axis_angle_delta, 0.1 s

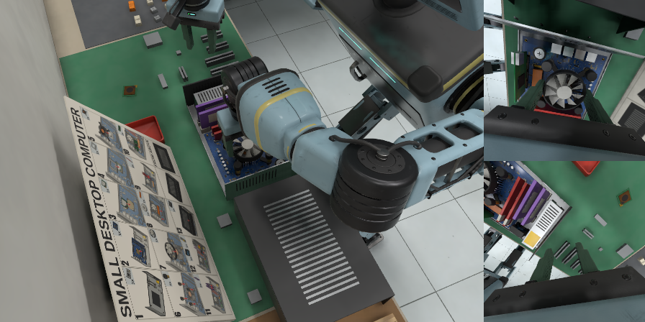R 401 -278 956, -1 0 -100, 70 -71 -1, 43. L 419 -43 863, 0 0 -100, 99 -14 0, 73. Base. Camera 668 400 1641, -24 -45 -86, -87 50 -2

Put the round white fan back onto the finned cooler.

left position: 0.1 0.0 -0.4; gripper: 6.7
